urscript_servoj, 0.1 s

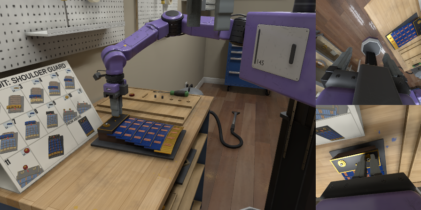R joints 100 45 61 79 78 83 48, 580 -297 79, 0 0 -100, -66 -75 0, 15. L joints 165 7 22 84 20 -103 53, 485 157 434, 0 0 -100, 0 -100 0, 94. Torso joints 735. Base. Camera 762 610 462, -34 -87 -36, -93 36 1
servoj([1.7517, 0.7811, 1.0572, 1.3823, 1.3649, 1.4506, 0.8296]) # right
rq_move(214) # right
servoj([2.8884, 0.1290, 0.3867, 1.4683, 0.3461, -1.7913, 0.9273]) # left
rq_move(0) # left
set_torso([0.735])
set_base([0.000, 0.000, 0.0000])

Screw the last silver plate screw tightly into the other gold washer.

servoj([1.7635, 0.7766, 1.0409, 1.3825, 1.3779, 1.4440, 0.5032]) # right
set_base([0.000, 0.000, 0.0004])
